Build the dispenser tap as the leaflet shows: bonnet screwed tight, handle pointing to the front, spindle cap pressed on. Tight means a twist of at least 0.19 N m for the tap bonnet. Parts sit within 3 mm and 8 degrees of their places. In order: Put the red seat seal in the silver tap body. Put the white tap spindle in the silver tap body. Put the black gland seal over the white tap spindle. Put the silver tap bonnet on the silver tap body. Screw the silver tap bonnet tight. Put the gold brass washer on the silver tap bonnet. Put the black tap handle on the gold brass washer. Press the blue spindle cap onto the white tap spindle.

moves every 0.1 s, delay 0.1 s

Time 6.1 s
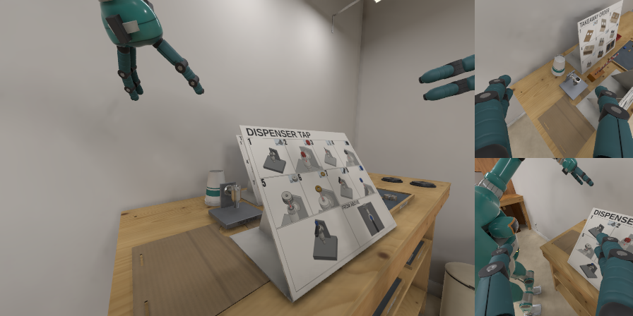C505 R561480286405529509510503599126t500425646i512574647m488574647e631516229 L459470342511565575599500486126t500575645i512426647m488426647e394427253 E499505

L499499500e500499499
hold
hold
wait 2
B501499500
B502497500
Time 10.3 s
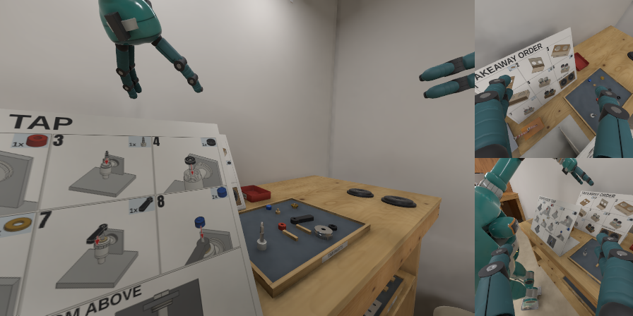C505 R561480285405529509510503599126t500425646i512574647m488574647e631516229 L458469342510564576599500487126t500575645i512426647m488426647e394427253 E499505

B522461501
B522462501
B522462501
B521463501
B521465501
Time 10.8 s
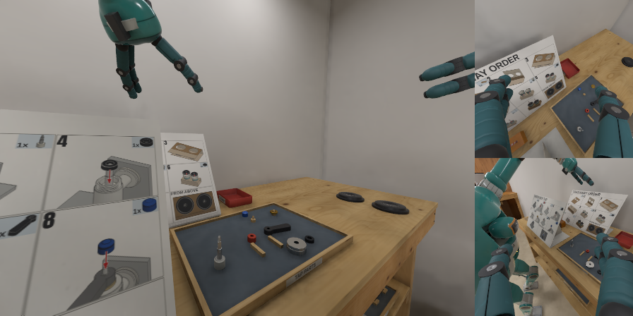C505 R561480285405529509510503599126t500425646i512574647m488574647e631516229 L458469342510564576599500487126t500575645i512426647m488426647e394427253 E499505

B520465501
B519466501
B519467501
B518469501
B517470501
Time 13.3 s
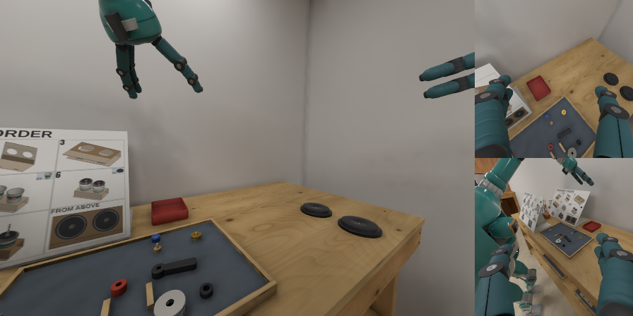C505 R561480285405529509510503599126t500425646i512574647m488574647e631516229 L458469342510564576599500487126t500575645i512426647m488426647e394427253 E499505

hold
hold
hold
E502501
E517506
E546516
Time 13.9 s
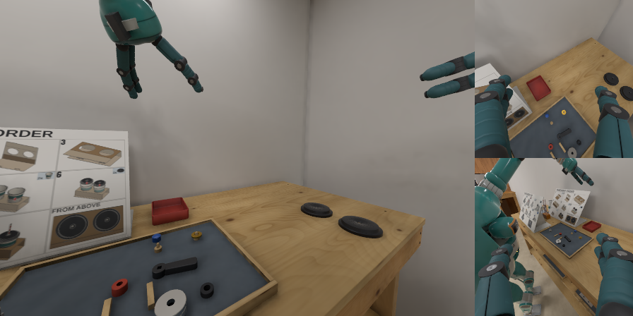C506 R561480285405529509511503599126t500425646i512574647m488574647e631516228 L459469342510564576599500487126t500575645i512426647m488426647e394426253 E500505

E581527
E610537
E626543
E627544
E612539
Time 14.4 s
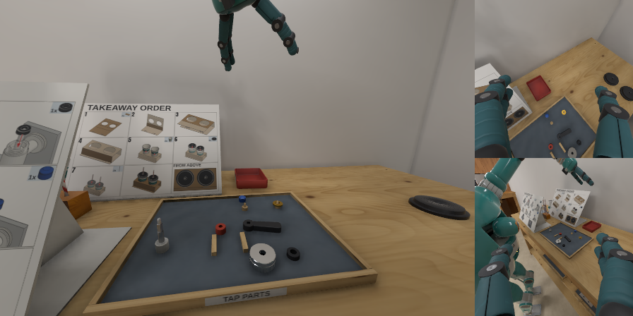C515 R581476249421529553556503583126t500425646i512574647m488574647e616512166 L518465348545564562581500441126t500575645i512426647m488426647e418423300 E528515

E582528
hold
hold
hold
hold
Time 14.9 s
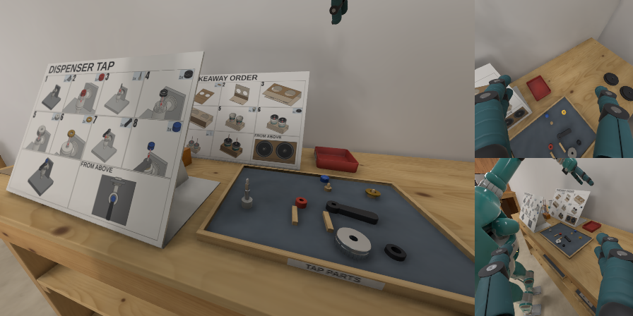C522 R584473220444529577581503558126t500425646i512574647m488574647e587510130 L559462334564564542556500417126t500575645i512426647m488426647e449420324 E548522

hold
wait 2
L494508496t500493500i500507500m500507500
L488517491t500488500i500512500m500512500
L482524488500500501500t500489500i500511500m500511500
L479528485499500503500t500491500i500511500m500511500
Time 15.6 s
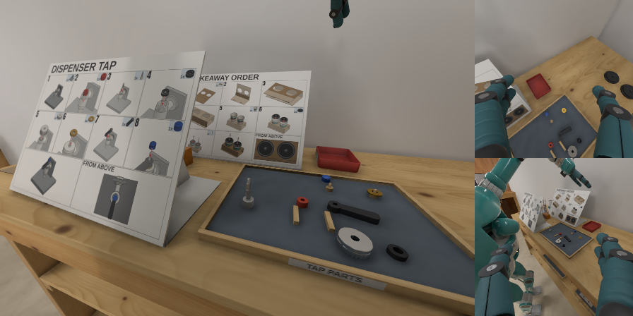C522 R584473220444529578582503558126t500425646i512574647m488574647e587510130 L557466332564564542555500417118t500568646i512433647m488433647e447421325 E548522

L475535482497501507500t500493500i500511500m500511500
L471540480497502510500t500494500i500511500m500511500e493504502
L469542478498503509500t500494500i500511500m500511500e494503501
L469544477498503508500t500494500i500511500m500511500
L472546480496503511500t500493500i500511500m500511500
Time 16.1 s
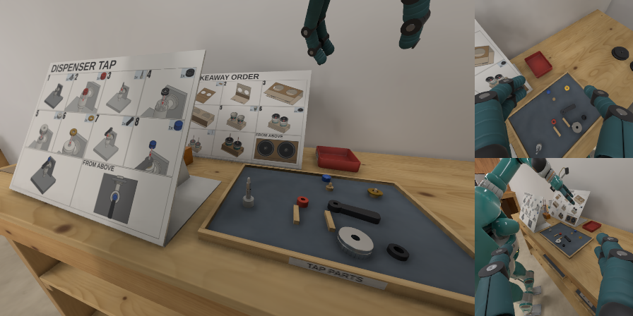C522 R584473220444529578582503558126t500425646i512574647m488574647e587509130 L543485322557573538553503415090t500556646i512450647m488450647e443423326 E548522

L477548484493504516500t500492500i500511500m500511500
L485543488488503522500t500491500i500510500m500510500
L492537493483502527500t500491500i500505500m500505500
L497535496481502529500t500491500i500504500m500504500
L500534498482502527500t500491500e541512502
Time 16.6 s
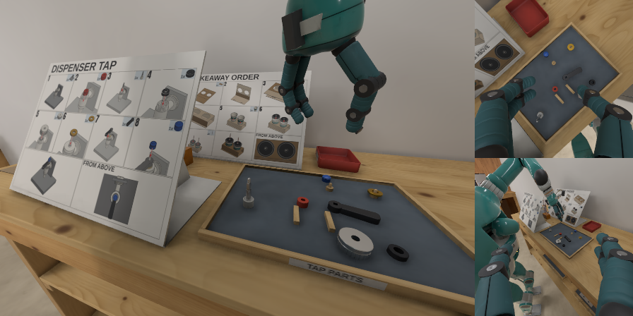C522 R584473220444529578582503558126t500425646i512574647m488574647e587510130 L532510314531593521547505412063t500545646i512464647m488464647e450428329 E548522

L501531499487501520500t500498499i500504499m500504499e536513501
L501526499492501512500t500490498i500510498m500510498
L500518499496501505500t500497499i500502499m500502499
L499511500499500501500t500498500i500497500m500497500
L499505500i500495501m500495501
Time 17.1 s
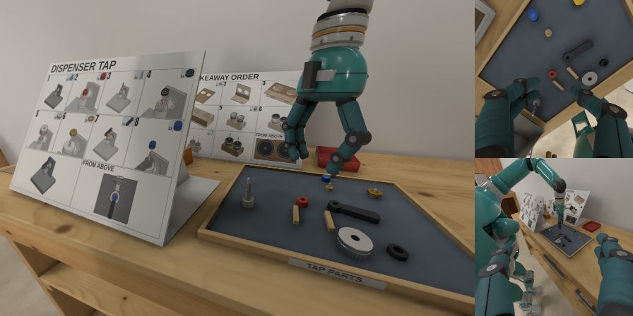C522 R584473220444529578582503558126t500425646i512574647m488574647e587509130 L531525313500600500544500410045t500533645i512471646m488471646e466435330 E548522

L500502500
hold
hold
hold
L500505500t500498500i500502500m500502500
L499511500t500491499i500507499m500507499
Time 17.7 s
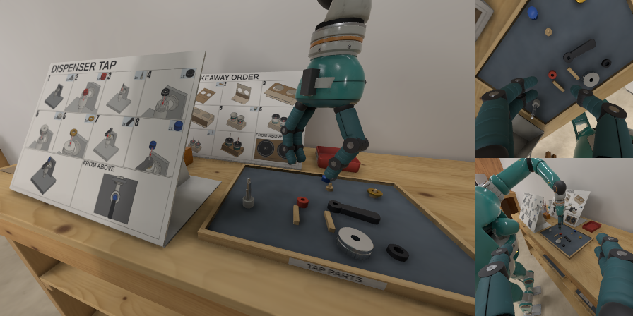C522 R584473220444529578582503558126t500425646i512574647m488574647e587510130 L531526313500600500544500410051t500535645i512467647m488467647e466435330 E548522

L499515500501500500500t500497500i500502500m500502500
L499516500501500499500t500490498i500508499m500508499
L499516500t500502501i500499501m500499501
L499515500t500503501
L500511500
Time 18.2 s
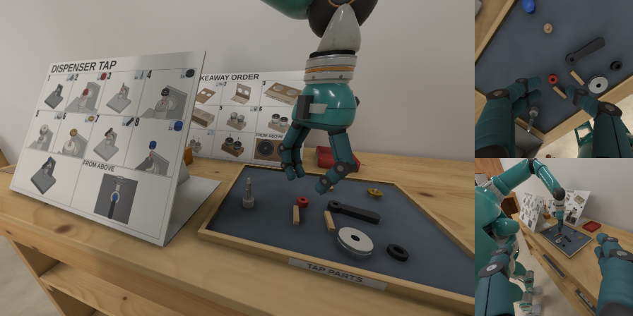C522 R584473220444529578582503558126t500425646i512574647m488574647e587510130 L530535313501600501544501410039t500528645i512472646m488472646e468439331 E548522

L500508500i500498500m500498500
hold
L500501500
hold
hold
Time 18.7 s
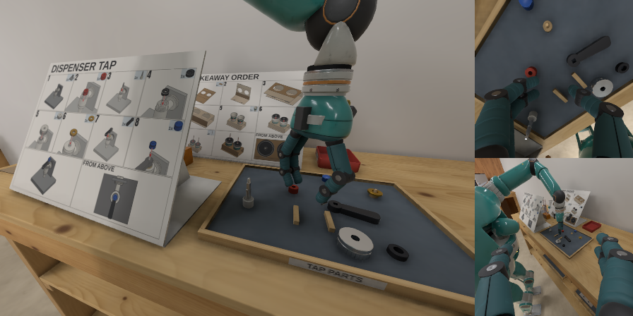C522 R584473220444529578582503558126t500425646i512574647m488574647e587510130 L530537313501600501544500410045t500531646i512469647m488469647e469441332 E548522

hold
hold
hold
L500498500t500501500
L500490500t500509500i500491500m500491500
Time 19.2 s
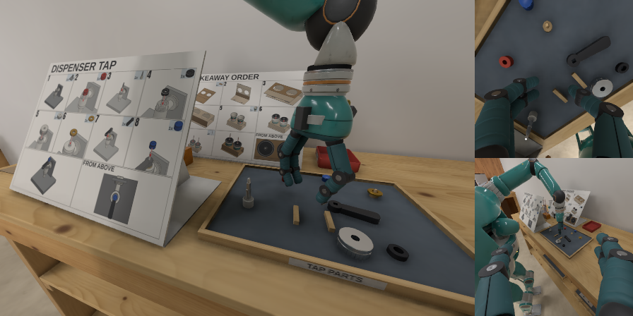C522 R584473220444529578582503558126t500425646i512574647m488574647e587510130 L530537313501600501544500410045t500531646i512469647m488469647e469441332 E548522

L500480500t500517500i500483500m500483500
L500470501t500516500e490484496
L500465501e489482495
L500467500e490484495
L500473500
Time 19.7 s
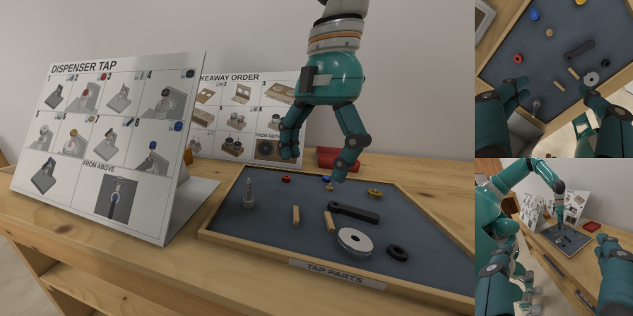C522 R584473220444529578582503558126t500425646i512574647m488574647e587510130 L530522313501600501544500410079t500549646i512453647m488453647e464433330 E548522

L500479500
L500486500
L500493500
hold
hold
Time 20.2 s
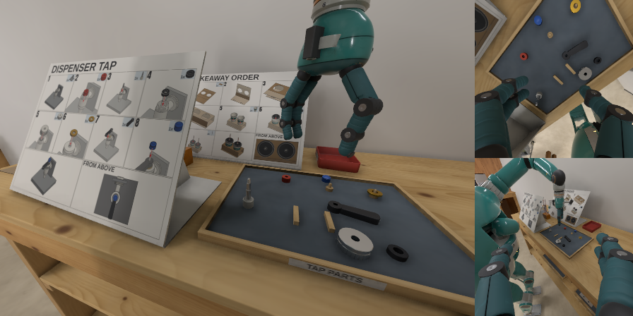C522 R584473220444529578582503558126t500425646i512574647m488574647e587510130 L530516313501600501544500410079t500549646i512453647m488453647e462431329 E548522

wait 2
L500500510500498500500t500491500i500508500m500508500
L499501520500496500500t500487500i500512500m500512500
L498502529500494500500i500512500m500512500
L498505533500495500500t500490500i500511500m500511500
L498514536t500494499i500506499m500506499
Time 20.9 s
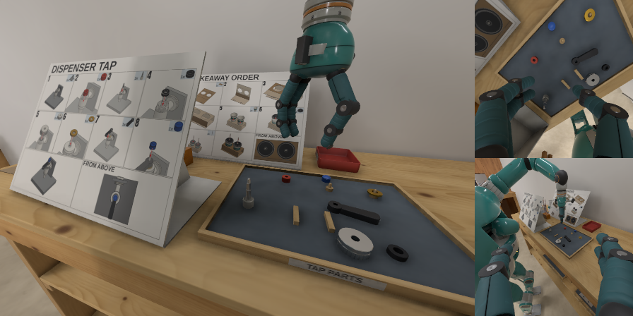C522 R584473220444529578582503558126t500425646i512574647m488574647e587510130 L530516323501600501550500413056t500537646i512464647m488464647e460432330 E548522

L498524534501501500500t500498500i500503500m500503500
L498531525501504500500t500494499i500505499m500505499e504513505
L499534513500506500500t500486497i500511498m500511498
L500530504500505499500t500496500i500503500m500503500
L500525501t500504501i500497501m500497501
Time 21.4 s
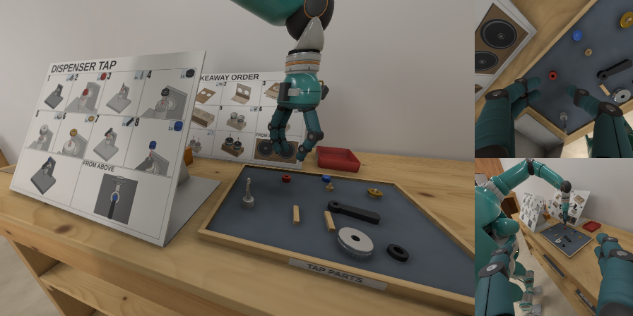C522 R584473220444529578582503558126t500425646i512574647m488574647e587510130 L529530336501600501545501411034t500525644i512474645m488474645e461440333 E548522

L500517500501501500500
L500511500
L500506499500500500500
L500502500
hold
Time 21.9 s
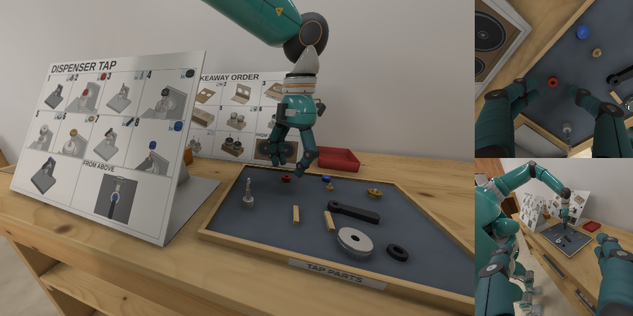C522 R584473220444529578582503558126t500425646i512574647m488574647e587510130 L529537336501600501544501410045t500532646i512470647m488470647e463444334 E548522

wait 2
L500504500t500495500i500505500m500505500
L500509500
L500512500t500495500i500505500m500505500
L499513500t500495500i500505500m500505500
L500511500500500499500t500495500i500505500m500505500
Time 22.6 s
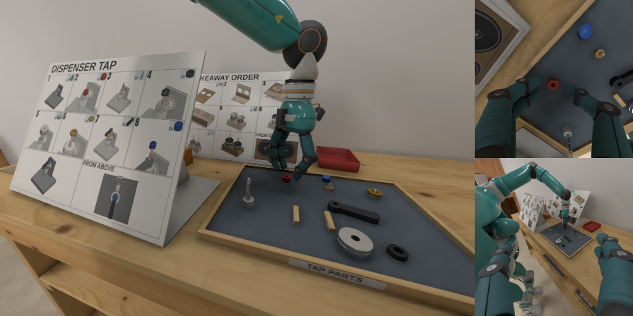C522 R584473220444529578582503558126t500425646i512574647m488574647e587510130 L529540336501600502544501410036t500527645i512474647m488474647e463446335 E548522

L500507500t500495500i500505500m500505500
L500504499t500495500i500505500m500505500
Lt500495500i500505500m500505500
L500500500t500495500i500505500m500505500
Lt500495500i500505500m500505500
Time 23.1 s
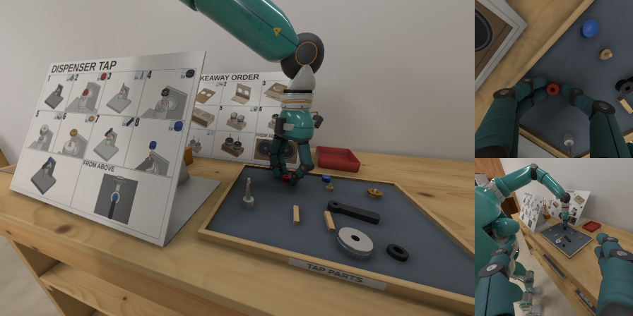C522 R584473220444529578582503558126t500425646i512574647m488574647e587510130 L529544336502600502544501410022t500520645i512481647m488481647e464448335 E548522

Lt500495500i500505500m500505500
Lt500495500i500505500m500505500
Lt500500499i500505500m500501500
Lt500498499i500501499m500502499
Lt500495498i500503498m500504498
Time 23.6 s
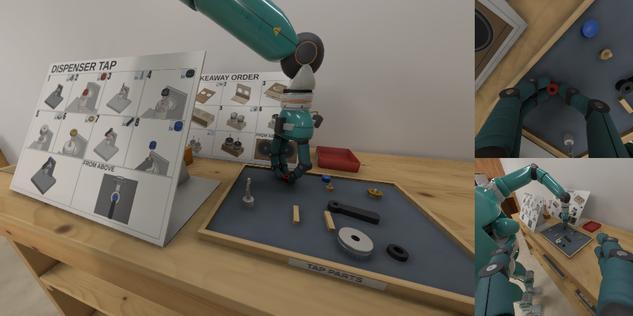C522 R584473220444529578582503558126t500425646i512574647m488574647e587510130 L529544336502600502544501410012t500515646i512487647m488485647e464447335 E548522

Lt500491497i500504498m500506498
Lt500493497m500505498
Lt500494498
L500498500
L500488500
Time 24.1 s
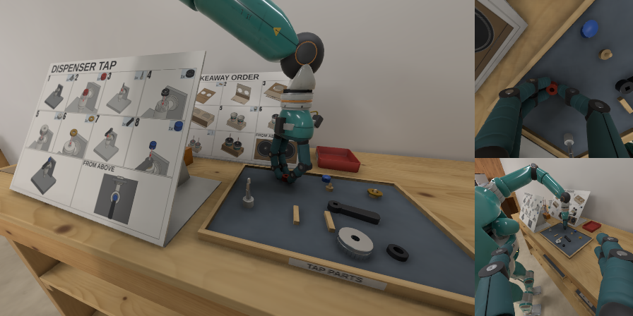C522 R584473220444529578582503558126t500425646i512574647m488574647e587510130 L529544336502600502544501410010t500514645i512487646m488486647e464447335 E548522

L500476500
L500464500501500499500e489481496
L500455500503500497500e485475494
L499446500506499494500e476473493
L498441500509498491500e470472491
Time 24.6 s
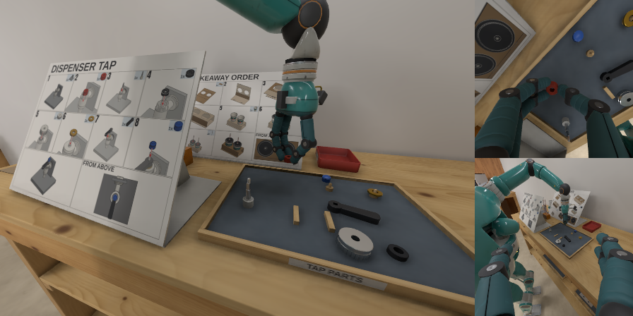C522 R584473220444529578582503558126t500425646i512574647m488574647e587510130 L529529336504600504544501410010t500514645i512487646m488486647e459440333 E548522

L499437499512498487500
L497438499515498484500
L490439503516495482500
L480444508516492482500
L464458516516488483500
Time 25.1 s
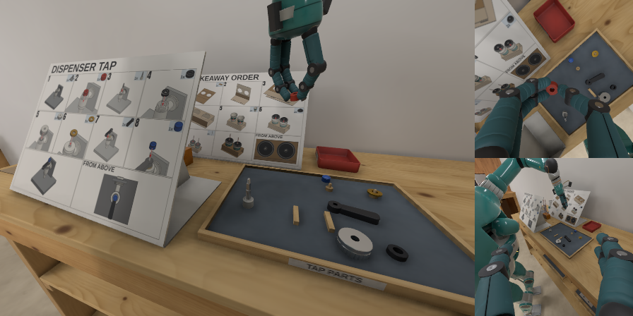C522 R584473220444529578582503558126t500425646i512574647m488574647e587510130 L527496336528592528550510414010t500514645i512487646m488486647e438428328 E548522

L452472522516484484500t500493497i500505498m500506498
L445484526513481487500t500492497
L444491527510479490500i500506498m500507498
L444496527506479494500t500492497
L443499527502479496500
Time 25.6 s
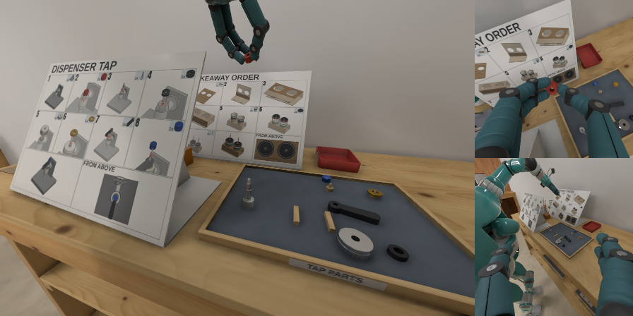C522 R584473220444529578582503558126t500425646i512574647m488574647e587510130 L499481349536570562579512440009t500513645i512487646m488486647e402443320 E548522

L443500528500479497500e467530483
L443500528499479498500e473528483
L444499528495479499500e479524485
L443499528491479500500e484518487
L444498529486480500500e491511492
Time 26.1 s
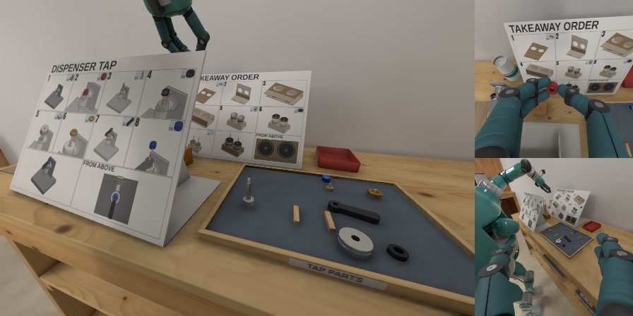C522 R584473220444529578582503558126t500425646i512574647m488574647e587510130 L470480363516571569595507471009t500513645i512488646m488486647e389455312 E548522

L444498530481481500500e495504496
L444501530477482499500e501498501
L444505531475483498500e505492504
L446512530476484498500e508490507
L449522528476486497500
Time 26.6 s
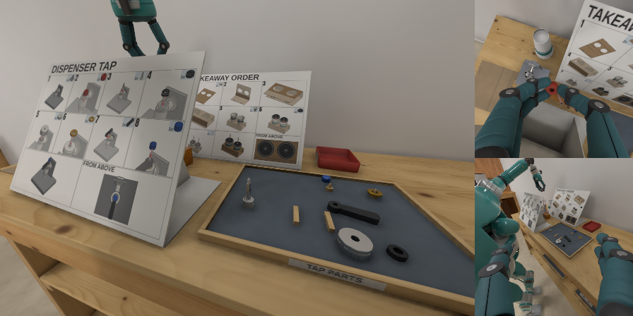C522 R584473220444529578582503558126t500425646i512574647m488574647e587510130 L438482378498592540600500504009t500513645i512488646m488486647e387457311 E548522

L458534523479489497500
L468544518483492497500
L481546511488495498500
L493542505493497499500
L499535501496499499500
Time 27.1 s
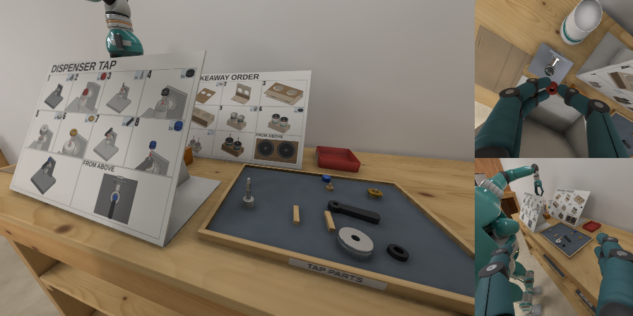C522 R584473220444529578582503558126t500425646i512574647m488574647e587510130 L418501388499600504598500522009t500513645i512488646m488486647e393451316 E548522

L500527500
L500517500
L500510500500500500500t500495498i500504499m500506498
L500504500
hold
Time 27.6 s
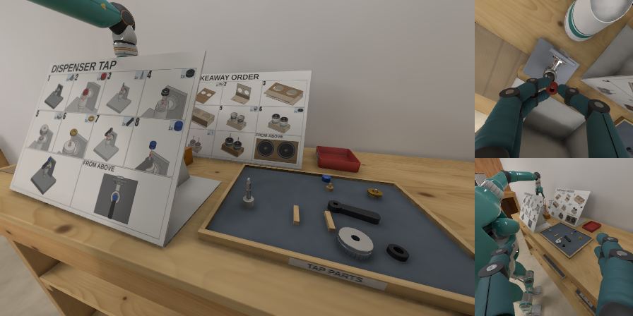C522 R584473220444529578582503558126t500425646i512574647m488574647e587510130 L418513388500600500597500523010t500513645i512487646m488486647e395450317 E548522

L500500500
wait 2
L500501500
L500504500
L499506500
L498506499
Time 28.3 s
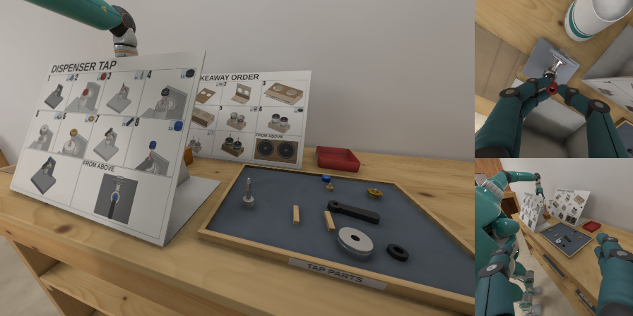C522 R584473220444529578582503558126t500425646i512574647m488574647e587510130 L418515388500600500597500523010t500514645i512487647m488486647e395450317 E548522

L499505499500500501500
L499505500
L499505500
L498506500e501498500
L499506500e502496500
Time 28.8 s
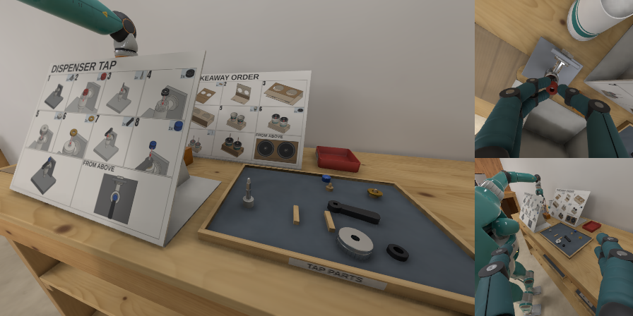C522 R584473220444529578582503558126t500425646i512574647m488574647e587510130 L417518388499600500597501523010t500514645i512487647m488486647e395450317 E548522

L499506500
L499506499
L500505500
L500505500
L500505500
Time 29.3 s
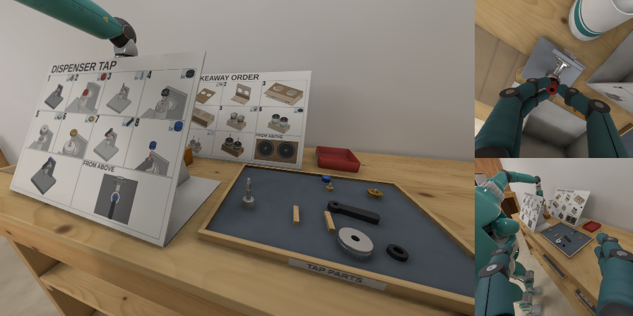C522 R584473220444529578582503558126t500425646i512574647m488574647e587510130 L417521388499600500597501523010t500514645i512487647m488486647e395450317 E548522

L500504500
L500503500
L500503500
hold
L500500500t500494498i500505498m500506498
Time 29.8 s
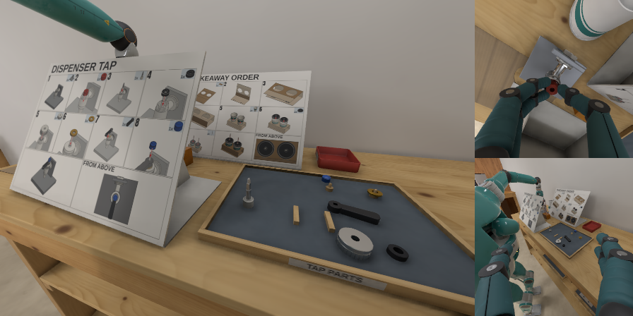C522 R584473220444529578582503558126t500425646i512574647m488574647e587510130 L416523388499600500597501523010t500514645i512487647m488487646e396450318 E548522

Lt500493498
hold
hold
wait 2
Lt500495498i500504499m500505498
Lt500498499i500501499m500502499
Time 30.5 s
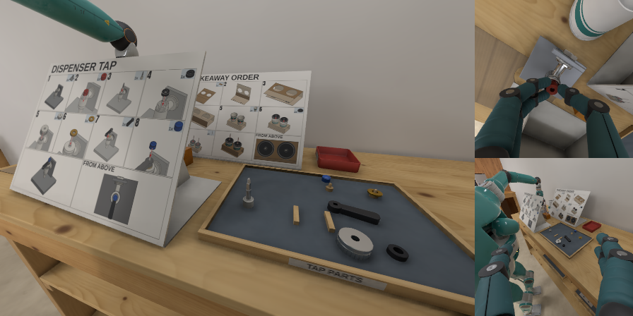C522 R584473220444529578582503558126t500425646i512574647m488574647e587510130 L416523388499600500597501523010t500514646i512488646m488487647e396450318 E548522

Lt500501500i500499500m500499500
Lt500502500i500498500m500498500
Lt500503500i500497500m500496500
Lt500504500i500495500m500495500
Lt500505500i500494500m500494500
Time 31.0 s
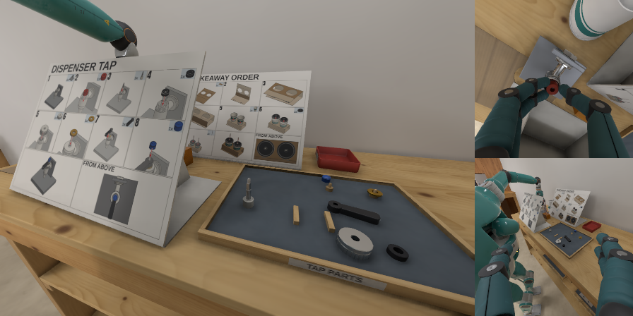C522 R584473220444529578582503558126t500425646i512574647m488574647e587510130 L416523388499600500597501523014t500517646i512486646m488485646e396450318 E548522

Lm500496500
Lm500498500
hold
hold
L500497500
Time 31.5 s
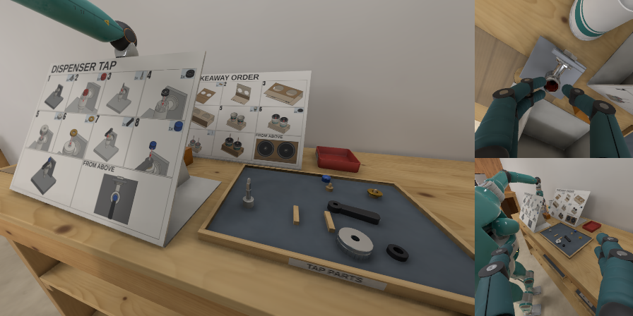C522 R584473220444529578582503558126t500425646i512574647m488574647e587510130 L416523388499600500597501523025t500521646i512480646m488479647e396450318 E548522

L500493500
L500489500
L500488500
L500490500500500501500
L500493500
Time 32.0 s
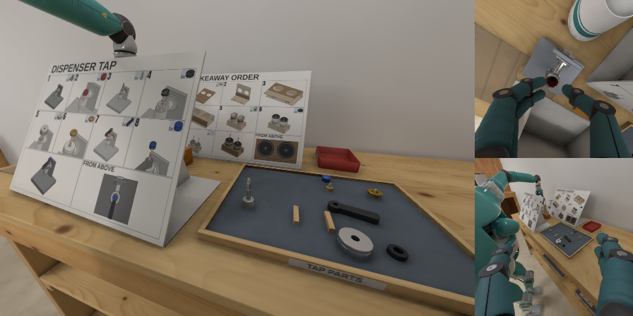C522 R584473220444529578582503558126t500425646i512574647m488574647e587510130 L416518388499600500597501523025t500521646i512480647m488479647e395449317 E548522

L500496500
hold
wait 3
L501500501
L503500502 B501499503
L505500503500501500500 B502498506
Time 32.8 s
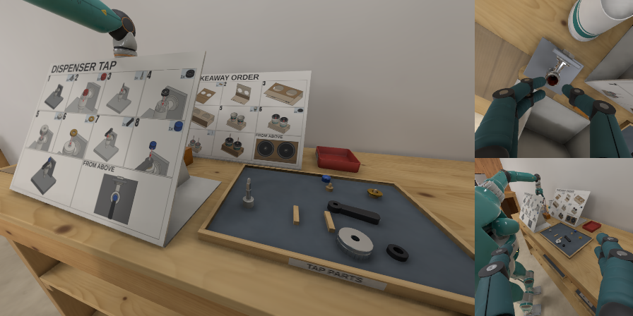C522 R584473220444529578582503558126t500425646i512574647m488574647e587510130 L416517388498600500597501523025t500521646i512480647m488479647e395449317 E548522

L507500504500502500500 B502496509
L510500506500503500500 B503495511
L512500507500503500500 B504495514
L513501508500503500500 B505494516
L515501510500503500500 B505493518
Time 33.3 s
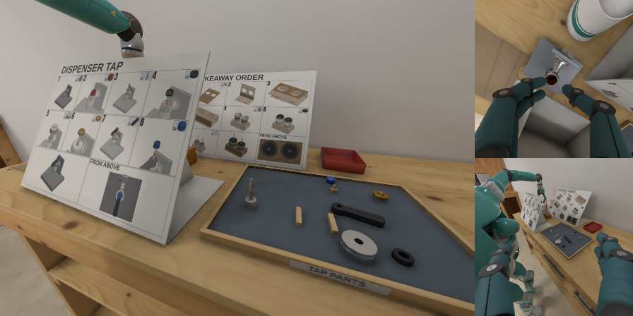C522 R584473220444529578582503558126t500425646i512574647m488574647e588510130 L421516391498600500598502518025t500521646i512480647m488479647e400448321 E548522

L517500510500504500500 B505492520
L518500510500504499500 B506492522
L519500510500504499500 B506491522
L520501510500505500500 B506491522
L520500509500505500500 B507491523
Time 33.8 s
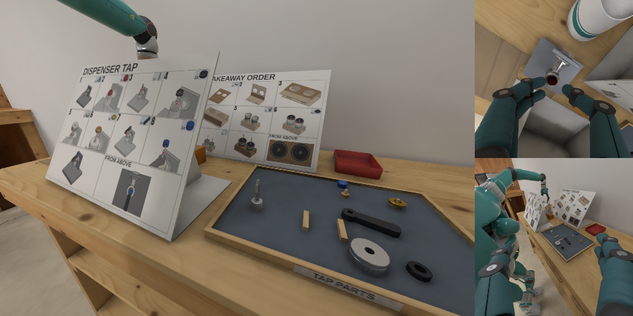C522 R584473220444530577582503558126t500425646i512574647m488574647e588510130 L431517397499600500599501511025t500521646i512480647m488479647e410447326 E548522

L519500509501505500500 B507492523
L519501509500504500500 B506492522
L518501509500504500500 B506492521
L516500507500504500500 B505492520
L516500506500504500500e516499505 B505493518
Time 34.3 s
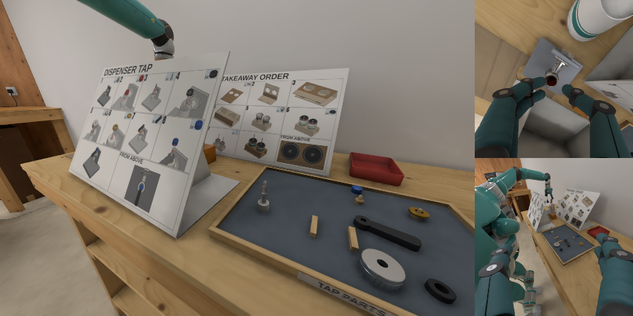C522 R584473220444530577582503558126t500425646i512574647m488574647e587510130 L440517401499600500600501504025t500521646i512480647m488479647e418447331 E548522

L514500505500503500500e515498504 B504494516
L512500505500502500500 B504495513
L508501504500502500500 B503496511
L507500503 B502497508
L504500502 B501498505
